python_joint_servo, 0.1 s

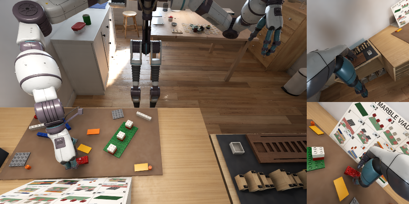R joints 93 46 -105 69 79 -29 17, 867 -345 53, -1 0 -100, 96 27 -1, 19, tips 21 31 153, 23 86 155, 8 54 93. L joints 8 59 44 127 70 -100 14, 455 544 411, 0 0 -100, -100 0 0, 119, tips 21 13 152, 30 -130 154, 6 -130 154. Torso joints 533. Base. Camera 1140 -51 748, -66 9 -74, 6 100 6
right.servo_j([1.616, 0.796, -1.826, 1.204, 1.387, -0.511, 0.289])
right.gripper.move(0.019)
right.move_thumb(0.021, 0.031, 0.153)
right.move_index(0.023, 0.086, 0.155)
right.move_middle(0.008, 0.054, 0.093)
left.servo_j([0.143, 1.034, 0.773, 2.216, 1.229, -1.747, 0.237])
left.gripper.move(0.119)
left.move_thumb(0.021, 0.013, 0.152)
left.move_index(0.030, -0.130, 0.154)
left.move_middle(0.006, -0.130, 0.154)
torso.move(0.533)
base.move(0.000, 0.000, 0.000)

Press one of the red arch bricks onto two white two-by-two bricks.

right.servo_j([1.605, 0.792, -1.826, 1.193, 1.370, -0.496, 0.305])
right.move_thumb(0.021, 0.031, 0.154)
right.move_index(0.022, 0.085, 0.155)
left.servo_j([0.143, 1.034, 0.772, 2.216, 1.229, -1.746, 0.238])
